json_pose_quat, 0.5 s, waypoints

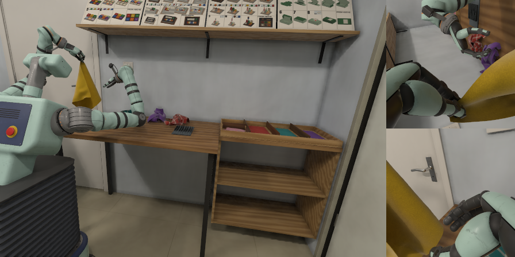R 556 -115 1065, -21 80 -57, 97 25 0, 34, tips 12 16 105, 18 62 106, 3 63 105. L 547 33 1211, 77 4 -64, -6 100 0, 0, tips 13 -33 106, 18 -43 106, 4 -36 104. Base. Camera -587 -853 1158, 95 13 -27, 15 -99 6
{"right": {"position": [0.556, -0.115, 1.065], "rotation": [0.366, -0.543, -0.700, -0.284], "gripper": 0.034, "thumb": [0.012, 0.016, 0.105], "index": [0.018, 0.062, 0.106], "middle": [0.003, 0.063, 0.105]}, "left": {"position": [0.547, 0.033, 1.211], "rotation": [0.426, -0.026, 0.904, 0.010], "gripper": 0.000, "thumb": [0.013, -0.033, 0.106], "index": [0.018, -0.043, 0.106], "middle": [0.004, -0.036, 0.104]}, "base": [0.000, 0.000, 0.000]}

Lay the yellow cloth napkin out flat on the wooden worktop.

{"right": {"position": [0.544, -0.119, 1.065], "rotation": [0.350, -0.578, -0.672, -0.303]}, "left": {"position": [0.547, 0.032, 1.213], "rotation": [0.461, -0.039, 0.886, 0.020], "thumb": [0.015, -0.062, 0.094], "index": [0.016, -0.026, 0.098], "middle": [0.004, -0.032, 0.101]}}
